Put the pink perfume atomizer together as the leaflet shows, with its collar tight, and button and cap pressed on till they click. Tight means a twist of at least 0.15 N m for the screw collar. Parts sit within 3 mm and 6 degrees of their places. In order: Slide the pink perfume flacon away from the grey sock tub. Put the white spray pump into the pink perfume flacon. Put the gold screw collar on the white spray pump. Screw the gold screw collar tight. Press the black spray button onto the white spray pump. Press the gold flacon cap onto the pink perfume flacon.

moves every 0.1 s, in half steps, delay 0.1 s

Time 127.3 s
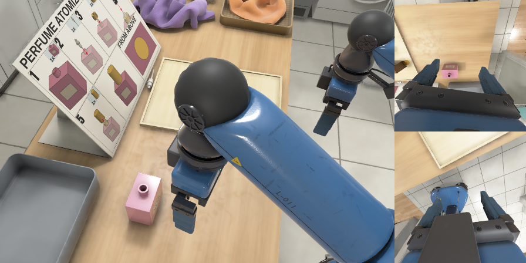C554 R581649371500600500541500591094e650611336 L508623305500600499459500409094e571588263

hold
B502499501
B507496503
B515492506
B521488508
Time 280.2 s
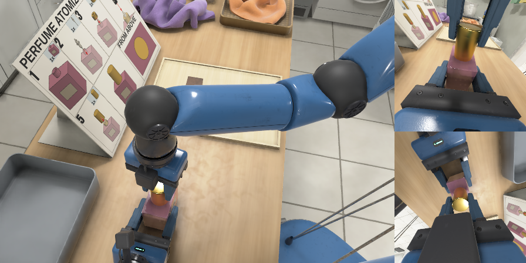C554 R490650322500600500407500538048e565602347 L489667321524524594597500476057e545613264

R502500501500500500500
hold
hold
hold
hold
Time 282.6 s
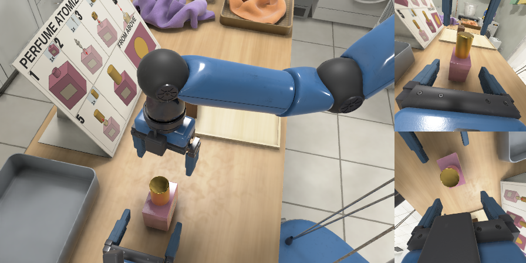C554 R493646340500600500407500538094e570608356 L486659309523524594597500476094e546614259

R513494557 L495468469
R510494550 L495470476
R506494541 L495472481
R505496531 L496478486
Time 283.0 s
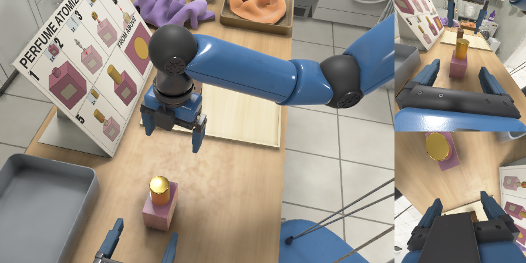C554 R496645350500600500407500538094e572610360 L485653303524524594597500476094e547614257

R505498524 L498482492
R503498518 L499488495
R502498513 L499492497
hold
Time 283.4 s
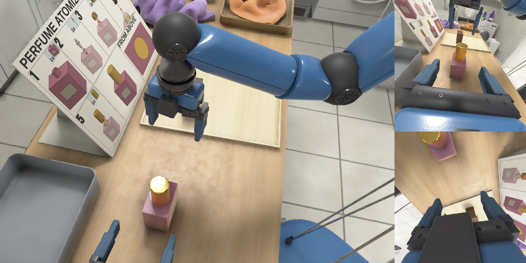C554 R496644356500600500407500537094e572611362 L484649301524524594597500476094e547614256

L501498498
R500500500
hold
hold
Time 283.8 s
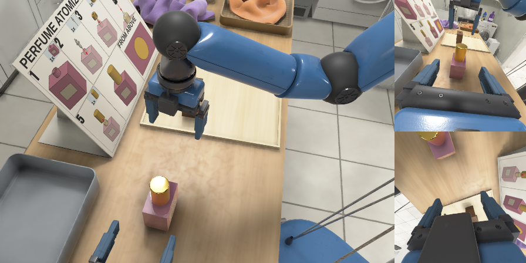C554 R497644357500600500407500538094e572611362 L484649301524524594597500476094e547614256

hold
hold
hold
hold
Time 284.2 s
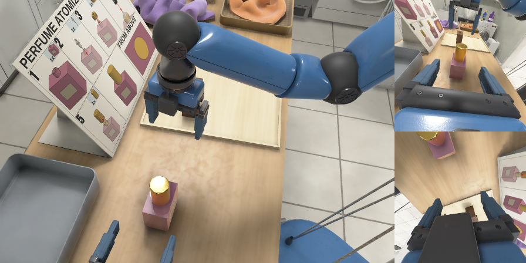C554 R496644357500600500407500538094e572611362 L484649301524524594597500476094e547614256

hold
hold
